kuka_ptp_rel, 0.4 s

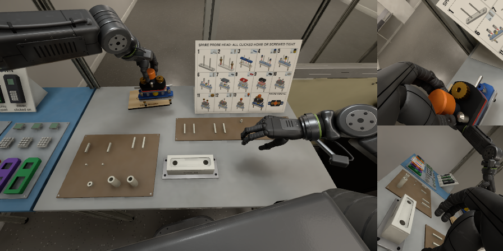R joints 118 121 -121 142 124 -55 -56, 289 -242 165, 16 39 -91, 36 83 42, 48, tips 13 9 104, 20 69 105, 5 70 105, -8 34 56, -18 32 50. L joints 111 24 -108 89 85 -51 42, 593 9 219, 1 0 -100, -87 49 -1, 26, tips 12 -20 104, 21 -58 105, 5 -59 105, -8 -34 48, -17 -32 45. Torso joints 740. Base. Head -13 53. Camera 126 -18 535, 58 -13 -80, -23 -97 0

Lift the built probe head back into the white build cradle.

R: PTP_REL {A1 0.00, A2 -0.08, A3 -0.11, A4 -0.05, A5 -0.04, A6 0.08, A7 -0.04}
R: GRIP(47.9)
L: PTP_REL {A1 4.84, A2 0.88, A3 0.51, A4 15.23, A5 -4.39, A6 -3.11, A7 14.14}
L: GRIP(10.8)
